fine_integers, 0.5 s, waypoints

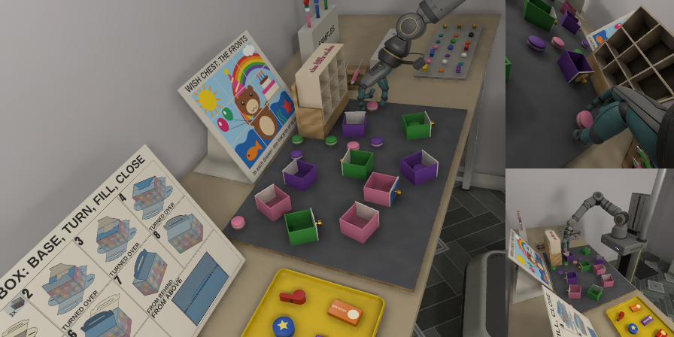R 526 -98 24, 1 0 -100, 87 50 1, 26, tips 13 13 105, 13 66 105, 6 37 62. Base. Camera 311 948 677, 41 -68 -61, -91 -38 -19
52582,-9785,2403,15687,27182,78,2610,1292,1282,10495,1296,6646,10537,559,3659,6239,0,0,0

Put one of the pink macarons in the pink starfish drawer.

52589,-9800,2415,15672,27198,-63,1107,1301,2320,10501,1299,5654,10540,560,3660,6250,0,0,0
